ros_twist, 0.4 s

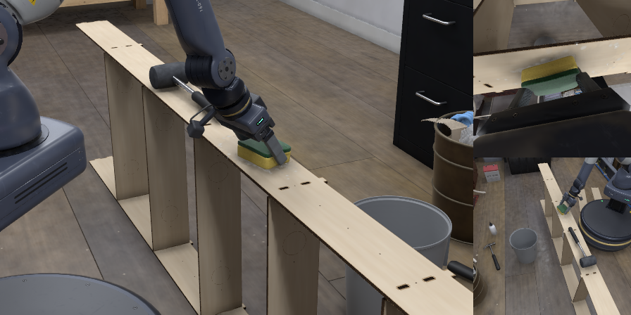R 443 -300 513, 47 -26 -84, 49 87 -1, 81. Camera -762 -752 1078, 84 35 -41, 38 -92 -1

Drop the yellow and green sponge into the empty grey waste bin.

twist: {linear: {x: -0.033, y: -0.072, z: 0.001}, angular: {x: 0.00, y: 0.00, z: 0.00}}
gripper: {position: 0.080}
